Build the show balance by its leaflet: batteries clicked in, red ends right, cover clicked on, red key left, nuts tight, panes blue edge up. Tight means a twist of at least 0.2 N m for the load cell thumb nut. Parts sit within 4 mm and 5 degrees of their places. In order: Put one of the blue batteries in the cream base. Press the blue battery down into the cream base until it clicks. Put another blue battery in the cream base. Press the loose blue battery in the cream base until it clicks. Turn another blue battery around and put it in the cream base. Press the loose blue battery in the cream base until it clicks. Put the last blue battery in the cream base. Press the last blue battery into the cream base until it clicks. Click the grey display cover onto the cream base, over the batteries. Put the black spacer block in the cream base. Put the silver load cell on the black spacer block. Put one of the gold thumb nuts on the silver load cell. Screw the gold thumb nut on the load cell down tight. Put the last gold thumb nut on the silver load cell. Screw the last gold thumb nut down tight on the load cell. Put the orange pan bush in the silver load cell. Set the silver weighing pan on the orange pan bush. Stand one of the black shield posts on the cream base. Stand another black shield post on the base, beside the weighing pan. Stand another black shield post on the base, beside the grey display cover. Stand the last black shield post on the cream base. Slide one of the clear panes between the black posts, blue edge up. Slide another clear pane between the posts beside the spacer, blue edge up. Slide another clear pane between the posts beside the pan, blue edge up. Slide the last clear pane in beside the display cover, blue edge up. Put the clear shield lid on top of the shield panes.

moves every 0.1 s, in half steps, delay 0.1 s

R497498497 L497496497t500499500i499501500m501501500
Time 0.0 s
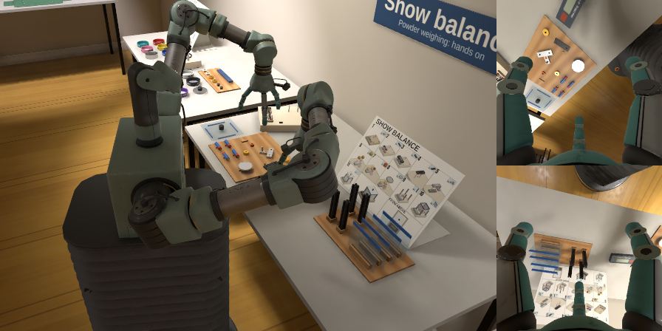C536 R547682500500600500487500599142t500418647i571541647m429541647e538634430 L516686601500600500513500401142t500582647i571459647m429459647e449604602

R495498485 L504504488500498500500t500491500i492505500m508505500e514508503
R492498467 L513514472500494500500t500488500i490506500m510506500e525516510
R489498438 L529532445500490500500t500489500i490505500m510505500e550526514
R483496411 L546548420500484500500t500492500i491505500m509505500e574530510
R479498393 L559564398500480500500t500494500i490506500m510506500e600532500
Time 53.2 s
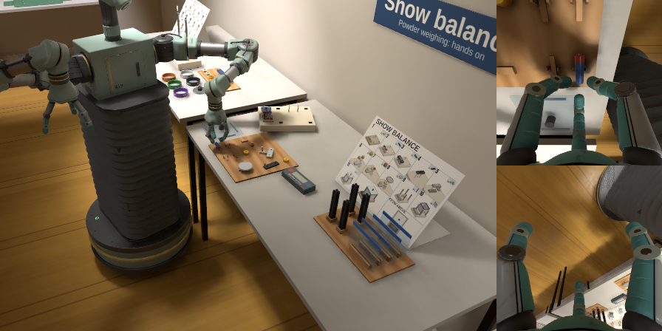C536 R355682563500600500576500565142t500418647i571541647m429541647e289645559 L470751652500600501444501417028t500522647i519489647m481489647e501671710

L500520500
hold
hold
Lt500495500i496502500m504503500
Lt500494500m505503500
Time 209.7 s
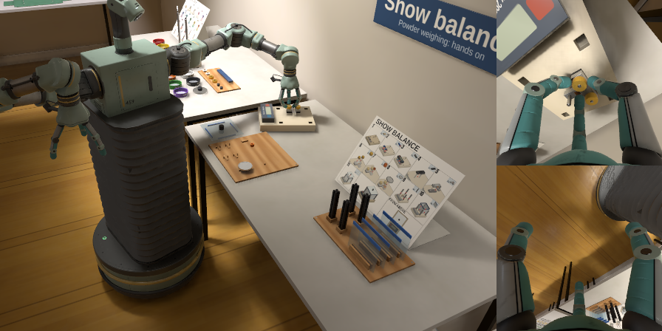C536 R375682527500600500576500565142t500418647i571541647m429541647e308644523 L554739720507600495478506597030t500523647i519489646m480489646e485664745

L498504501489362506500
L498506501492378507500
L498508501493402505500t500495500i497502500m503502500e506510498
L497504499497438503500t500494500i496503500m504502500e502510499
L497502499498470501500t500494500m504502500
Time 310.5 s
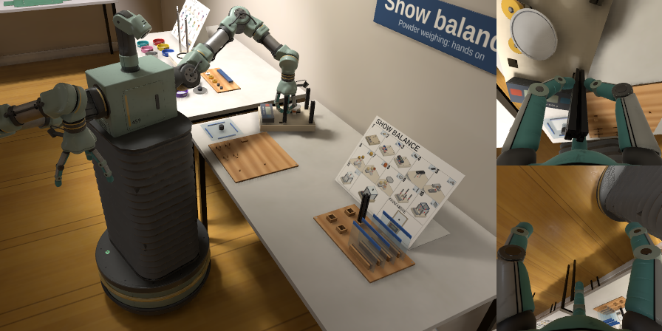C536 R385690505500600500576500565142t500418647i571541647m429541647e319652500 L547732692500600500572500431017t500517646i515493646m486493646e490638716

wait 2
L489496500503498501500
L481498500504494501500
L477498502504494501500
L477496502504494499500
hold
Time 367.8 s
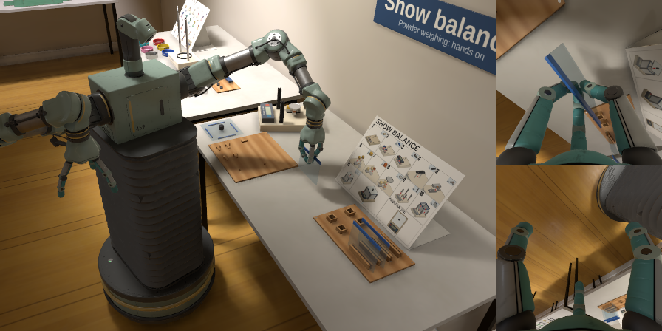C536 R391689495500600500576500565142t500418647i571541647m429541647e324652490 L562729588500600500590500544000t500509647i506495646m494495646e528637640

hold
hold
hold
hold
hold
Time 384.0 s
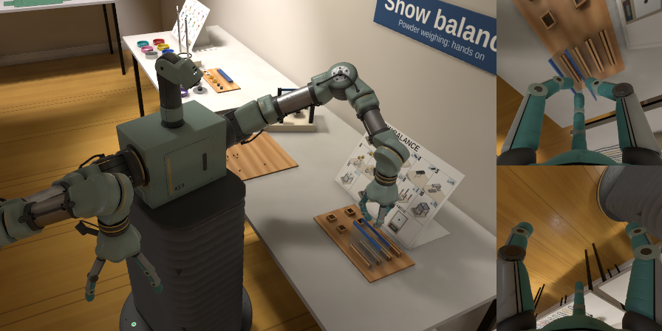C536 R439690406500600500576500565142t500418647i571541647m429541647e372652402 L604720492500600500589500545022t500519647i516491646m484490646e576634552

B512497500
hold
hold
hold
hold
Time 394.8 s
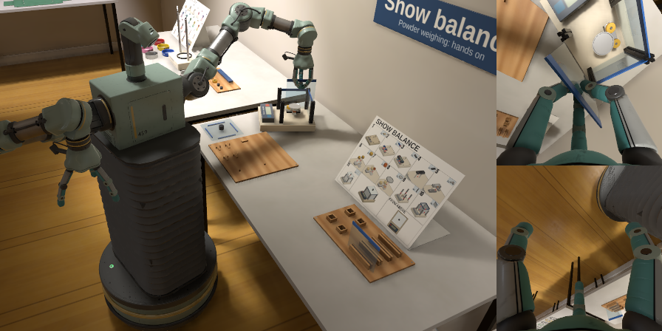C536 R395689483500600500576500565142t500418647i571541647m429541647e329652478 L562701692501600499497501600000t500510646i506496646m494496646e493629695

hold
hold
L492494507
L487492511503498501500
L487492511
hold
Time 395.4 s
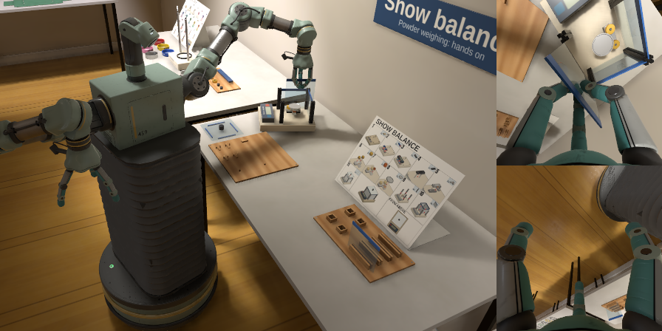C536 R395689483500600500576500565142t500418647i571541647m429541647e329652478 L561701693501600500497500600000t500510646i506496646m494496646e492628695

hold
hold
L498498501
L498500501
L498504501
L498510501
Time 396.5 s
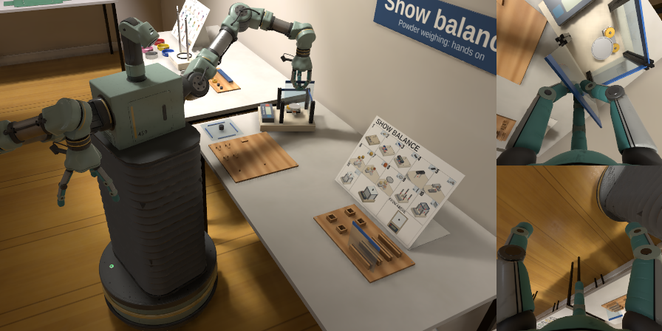C536 R395689483500600500576500565142t500418647i571541647m429541647e329652478 L561704693500600500496500600000t500510646i506496646m494496646e492629695

hold
L496514501e504510505
L498530501e505520509
L498546501e508526512
L498550501e510528511
L497552499e510526509
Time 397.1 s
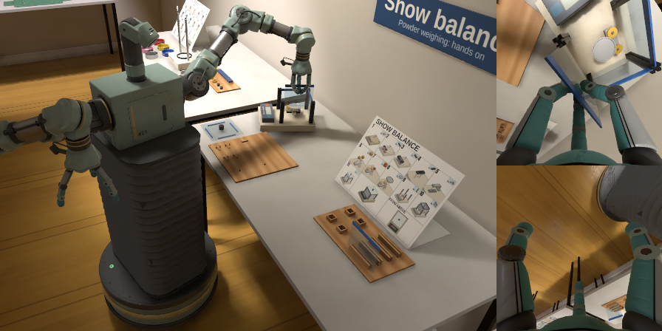C536 R395689483500600500576500565142t500418647i571541647m429541647e329652478 L561711693500600500496500600000t500510646i506496646m494496646e493633697

L496552499e512526509
L496552499502500499500e512526509
L496552501
L498552501
L498550501
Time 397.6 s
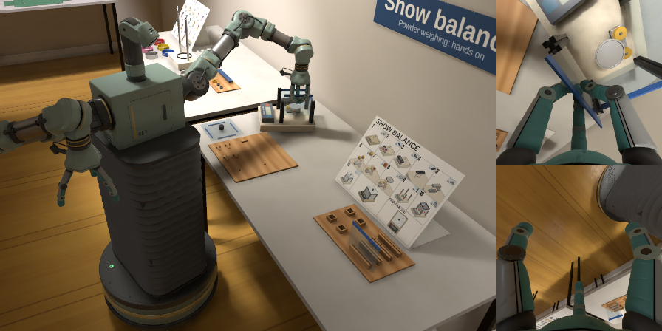C536 R395689483500600500576500565142t500418647i571541647m429541647e329652478 L561723693500600501496499600000t500510646i506496646m494496646e495639699

L498542501
L497532499
hold
hold
L496498501
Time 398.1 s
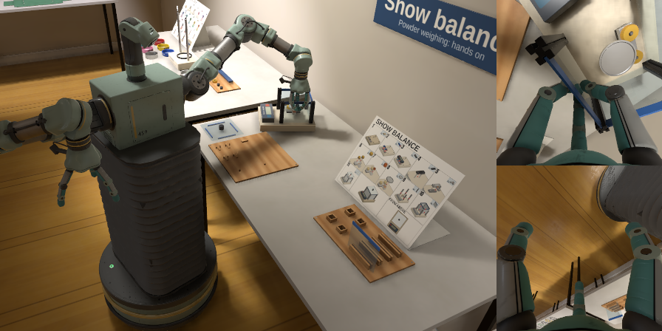C536 R395689483500600500576500565142t500418647i571541647m429541647e329652478 L561730693500600501496499600000t500510646i506496646m494496646e497642700

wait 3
Lt500491495i489507493m510507493
Lt500496498i495503497m504503497
Lt500501500i501500500m499500500
Lt500502500i502499500m499499500
Lt500503500i503499500m498499500
Lt500503500i503498500m497498500
Lt500507500i509496500m491496500
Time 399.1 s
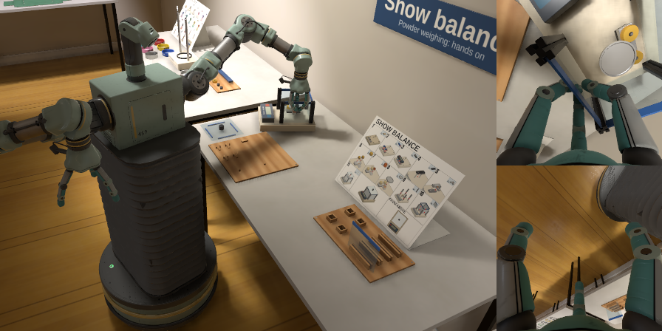C536 R395689483500600500576500565142t500418647i571541647m429541647e329652478 L561730693500600501496499600007t500514647i509494646m492494646e497642700

Lt500505500
hold
hold
hold
L498482501
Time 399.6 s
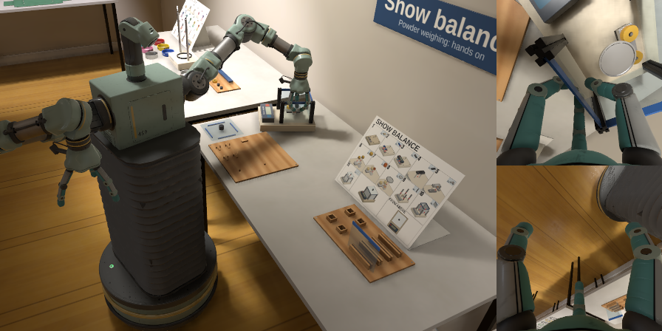C536 R395689483500600500576500565142t500418647i571541647m429541647e329652478 L561730693500600501496499600022t500519647i516490646m484490646e497642700

L498460501
L498438501
L497426499
L496432489500504500500
L496448476500508500500
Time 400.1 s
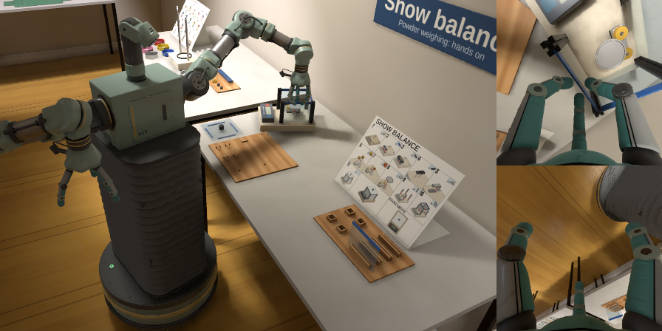C536 R395689483500600500576500565142t500418647i571541647m429541647e329652478 L561719693500600501496499600022t500519647i517490646m484490646e495636698

L494470443498516501500
L495486408498524501500e512492487
L493496375498532501500e524498483
L492502354500538500500e534504477
L490504347500540500500
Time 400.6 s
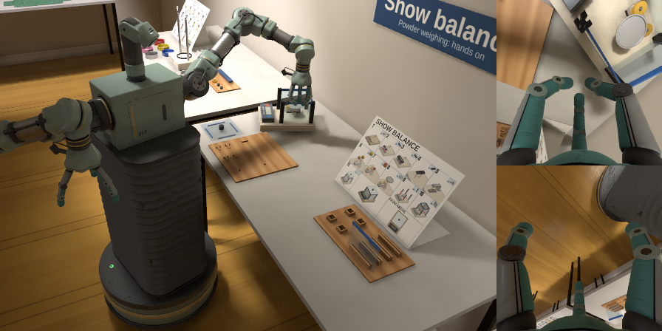C536 R395689483500600500576500565142t500418647i571541647m429541647e329652478 L560715673500600501515499599022t500519647i517490646m484490646e497634695

L488506343500542500500
L489506345498542501500
L491506344498542501500
L491506344498540501500
L491506344498540501500
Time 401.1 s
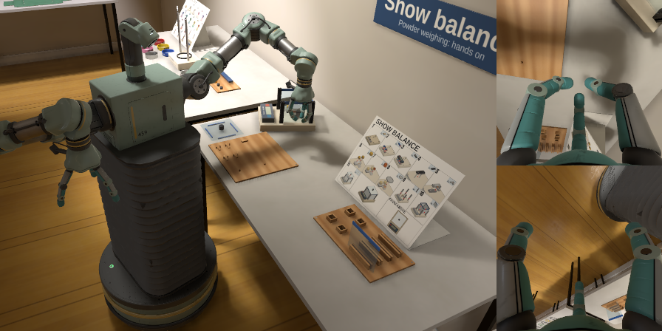C536 R395689483500600500576500565142t500418647i571541647m429541647e329652478 L559717639500600502544499590022t500519647i517490646m484490646e511637686

L489506351497540499500
L491504357497538499500
L492502358497538499500
L492502354496538499500
L490504347496540499500
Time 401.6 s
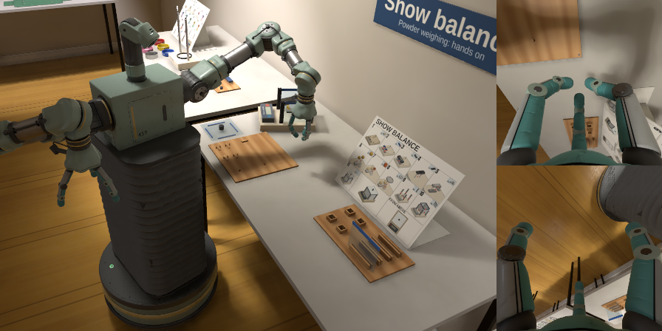C536 R395689483500600500576500565142t500418647i571541647m429541647e329652479 L557719608500600502568499573022t500519647i517490646m484490646e525639666

L490506342496542501500
L491506344498542501500
L490504348498540501500
L491504369496534499500
L494502400496526499500
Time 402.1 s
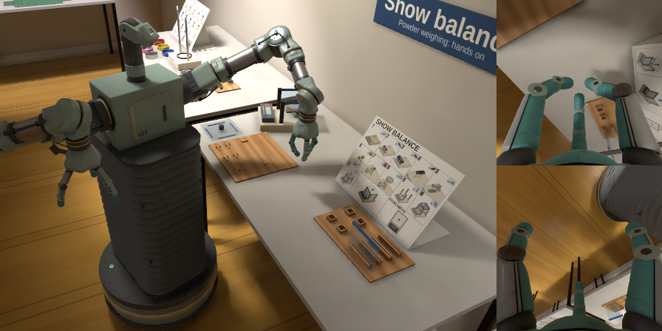C536 R395690483500600500576500565142t500418647i571541647m429541647e329652479 L555720575500600501586500550022t500519647i517490646m484490646e532634636

L497500437496516499500
L497498469497508499500
L499496490
hold
hold
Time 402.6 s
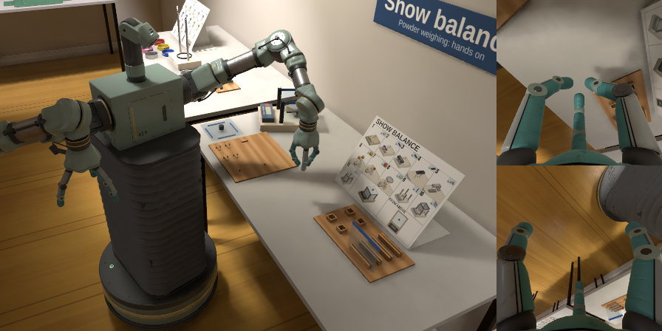C536 R395689483500600500576500565142t500418647i571541647m429541647e328652479 L555721567500600500590500544022t500519647i517490646m484490646e532634628

hold
hold
L501498504
L502498506
hold
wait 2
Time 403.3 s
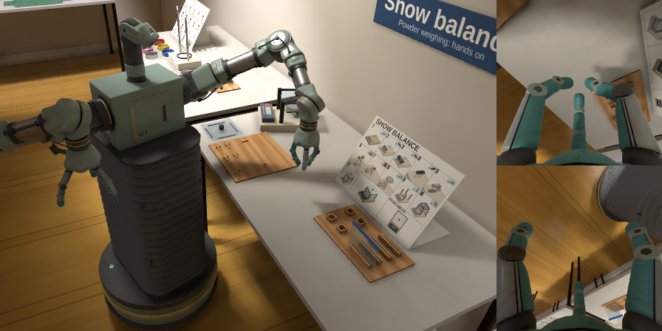C536 R395690483500600500576500565142t500418647i571541647m429541647e328652479 L555721568500600500590500544022t500519647i517490646m484490646e532634629

hold
B502500500
B507498500
B515496500
B523494500
B531492500
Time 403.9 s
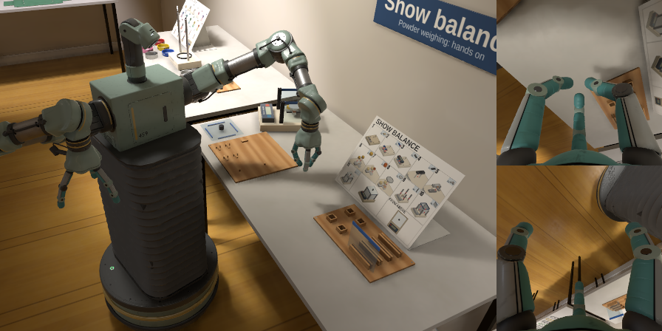C536 R398689478500600500576500565142t500418647i571541647m429541647e331652473 L558721563500600500590500544022t500519647i517490646m484490646e535635623

B538490500
B544488500
B548487500
B552486500
B555486500
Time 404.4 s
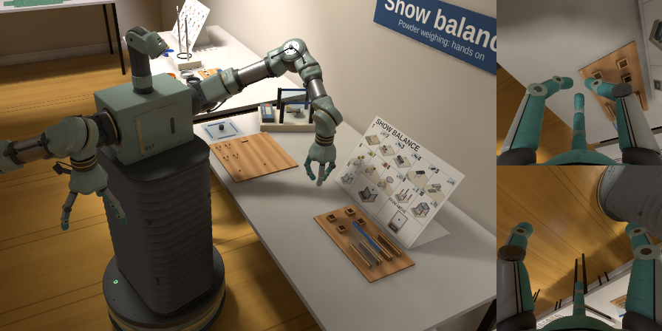C536 R408690456500600500576500565142t500418647i571541647m429541647e342652451 L569721540500600500590500544022t500519647i517490646m484490646e545634601

B558485500
B559485500
B558485500
B556485500
B554486500
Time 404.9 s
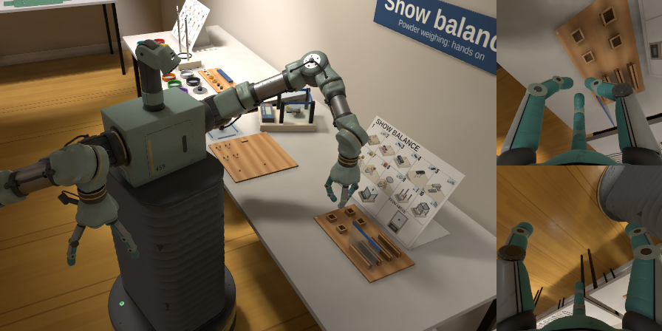C536 R423690427500600500576500565142t500418647i571541647m429541647e356652423 L583721511500600500590500544022t500519647i517490646m484490646e559634573

B550487500
B545488500
B539490501
B532492500
B525494500
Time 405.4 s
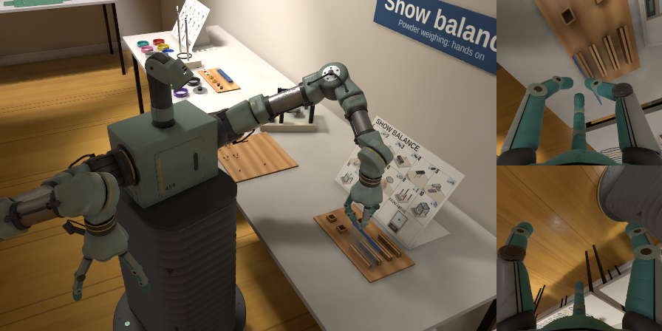C536 R433690405500600501576500565142t500418647i571541647m429541647e366652402 L593721490500600500590500544022t500519647i517490646m484490646e569634552

B517495500
B509497500
hold
hold
hold
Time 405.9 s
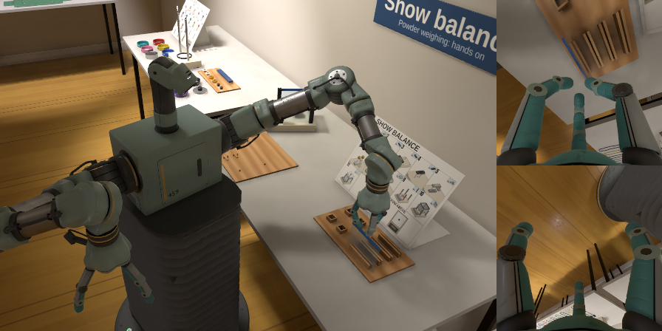C536 R434689402500600500576500565142t500418647i571541647m429541647e368652397 L595721486500600500590500544022t500519647i517490646m484490646e572634548

hold
hold
hold
hold
hold
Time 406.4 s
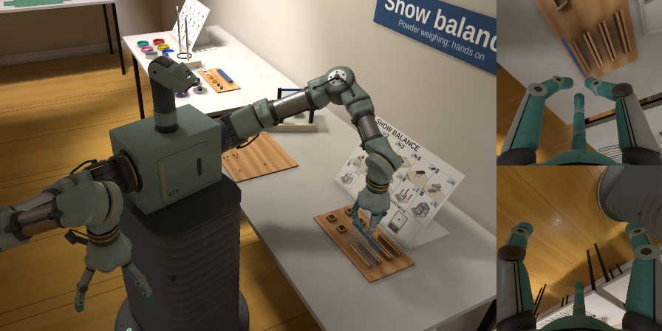C536 R435690401500600500576500565142t500418647i571541647m429541647e368652397 L595721486500600500590500544022t500519647i517490646m484490646e572634547

hold
hold
hold
L501518508
L504538516
L504562516
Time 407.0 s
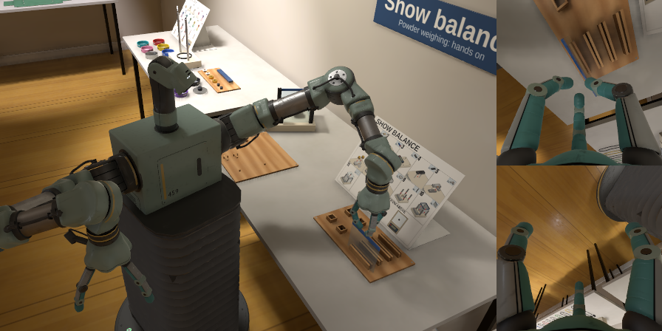C536 R435690401500600500576500565142t500418647i571541647m429541647e368652397 L595724487500600500590500544022t500519647i517490646m484490646e572636548

L504570511
L500568506
L499556503
L498534501
L498516501
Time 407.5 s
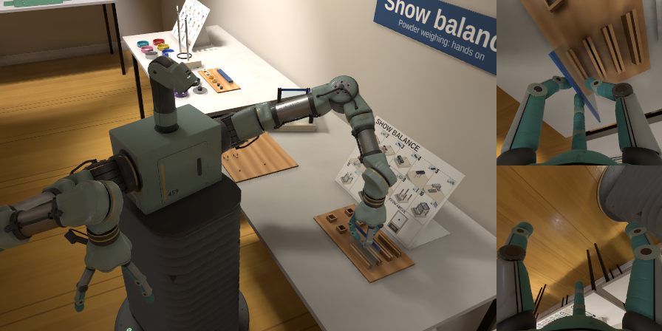C536 R435690401500600500576500565142t500418647i571541647m429541647e368652397 L596737488500600500590500544022t500519647i517490646m484490646e575642546

L499502503
Lt500495500i497502500m503502500
Li496502500m504502500
Lt500494500i496502500m504502500
Lt500494500i496502500m504502500
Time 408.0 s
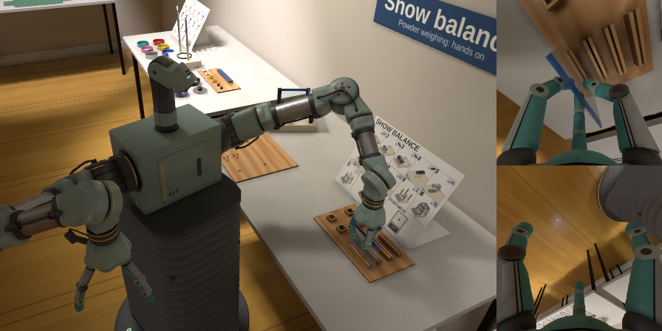C536 R435689401500600500576500565142t500418647i571541647m429541647e368652397 L596738488500600500590500544014t500514647i514492646m487492646e575642546

Lt500495500i496502500m504502500
Lt500494500i496503500m504502500
Lt500499500i496503500m504503500
Lt500500499i500501500m505503500
Lm505504499
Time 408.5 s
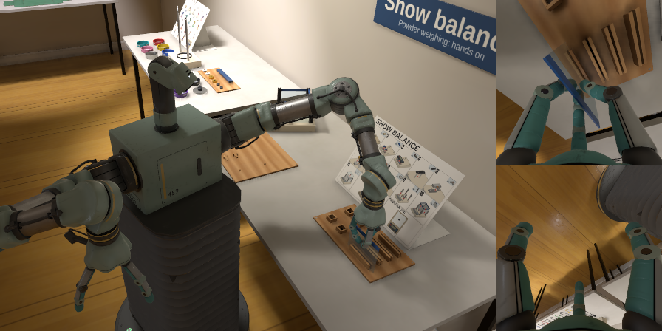C536 R435690401500600500576500565142t500418647i571541647m429541647e368652397 L596737488500600500590500544006t500511648i510494647m491494647e575642546

Li501500499m506504499
Lt500494498i493504497m505504497
Lt500489495i488507494m509506493
Lt500486493i485509491m512509490
Li488508493
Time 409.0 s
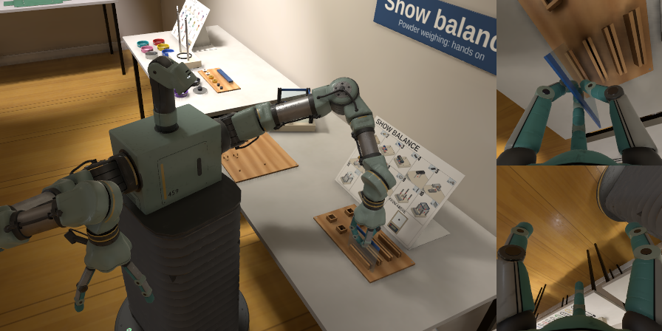C536 R435690401500600500576500565142t500418647i571541647m429541647e368652397 L596738488500600500590500544001t500509647i507495646m494495646e575642546

Li490508493
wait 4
L497496499
hold
Lm511510492
hold
hold
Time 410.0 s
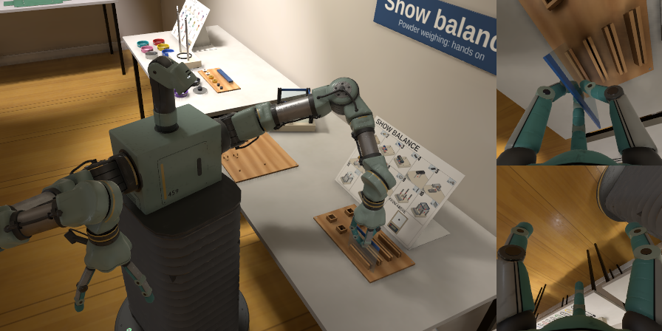C536 R435690401500600500576500565142t500418647i571541647m429541647e368652397 L596737488500600500590500544000t500509647i507495645m494495646e575642546

L499482503
L499464503
L499450503
L496448501i491509493m510510492
L496462501
hold
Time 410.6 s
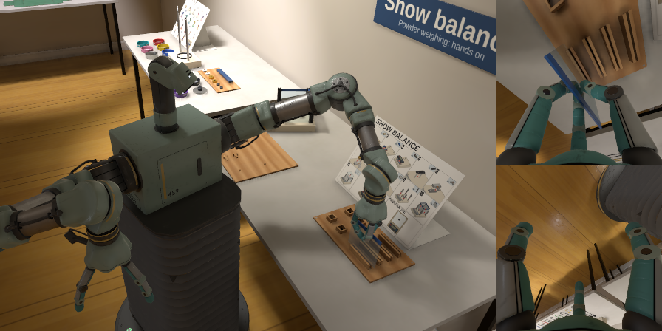C536 R435689401500600500576500565142t500418647i571541647m429541647e368652397 L596730488500600500590500544000t500509647i507495645m494496646e573638547

hold
hold
hold
B497501500
B492502500
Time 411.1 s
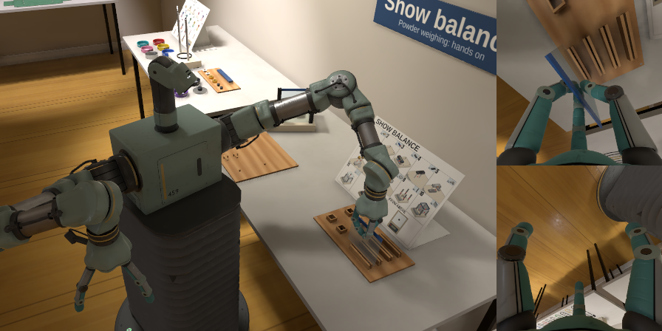C536 R435690401500600500576500565142t500418647i571541647m429541647e368652398 L595729488500600500590500544000t500509647i507496645m494496646e573638548

B487503500
Lt499487493i492509494m509511492 B481505500
B475507500
B470508500
B465509500
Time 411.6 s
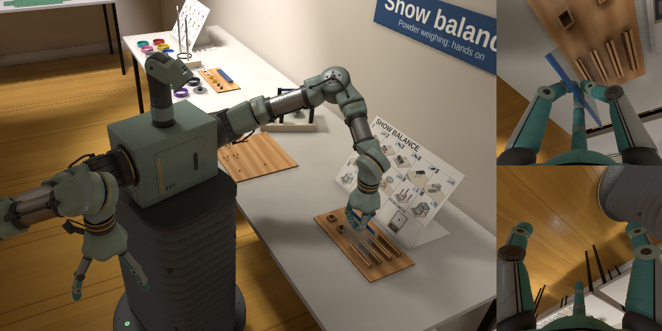C536 R430690412500600500576500565142t500418647i571541647m429541647e363652408 L590729499500600500590500544000t500510647i507496645m494496646e568637558

B460510500
B456512500
B452513500
B447514500
B443515500
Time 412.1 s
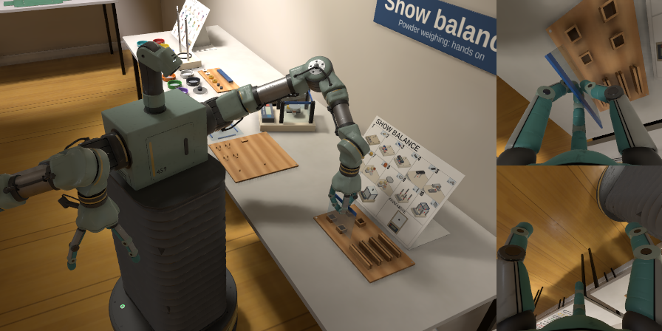C536 R419690434500600500576500565142t500418647i571541647m429541647e352652430 L580729521500600500590500544000t500510647i507496645m494496646e557637581

Lt499486493i493508495m509510493 B440516500
B437516500
B434517500
Lt499486493i493509495m509511493 B431518499
Lt499486492 B430518499
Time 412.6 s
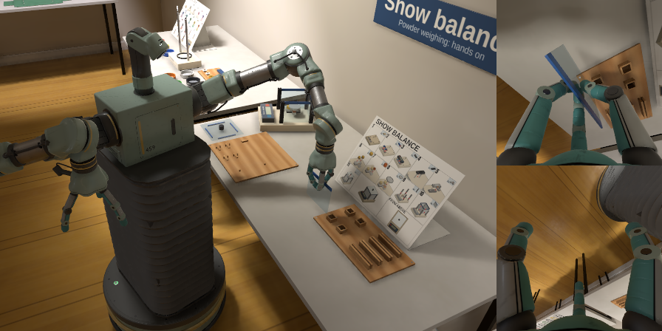C536 R403690466500600500576500565142t500418647i571541647m429541647e336652462 L564729553500600500590500544001t500509647i507496646m494496646e542638612

Lt499486492 B429519500
Lt499486492 B428519500
Lt499486493 B427519500
Lt499486493i494509495 B426519500
Lt499486492 B427519500
